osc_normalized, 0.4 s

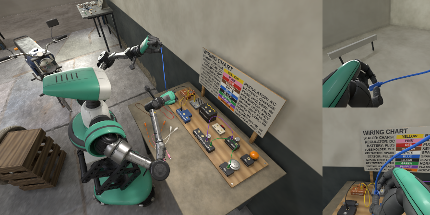R 507 -39 253, 35 64 -69, 93 -19 30, 2, tips 17 34 106, 19 57 109, 7 45 63, -10 42 56, -22 42 51. L 516 8 565, 85 -51 -13, 10 39 -91, 0, tips 18 -36 106, 19 -56 107, 7 -45 62, -10 -43 56, -22 -42 51. Base. Camera 153 -768 984, 26 65 -72, 89 -45 -8

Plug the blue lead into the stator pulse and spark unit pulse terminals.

[0.042, -0.117, 0.359, -0.222, -0.450, -0.089, 1.00, 0.000, 0.000, 0.000, 0.000, 0.000, 0.000, 0.000, 0.000, 0.000, 0.000, 0.000, 0.000, 0.000, 0.000, 0.000, -0.017, 0.059, -0.418, -0.373, 0.462, -0.152, 1.00, 0.000, 0.000, 0.000, 0.000, 0.000, 0.000, 0.000, 0.000, 0.000, 0.000, 0.000, 0.000, 0.000, 0.000, 0.000, 0.000, 0.000, 0.000]
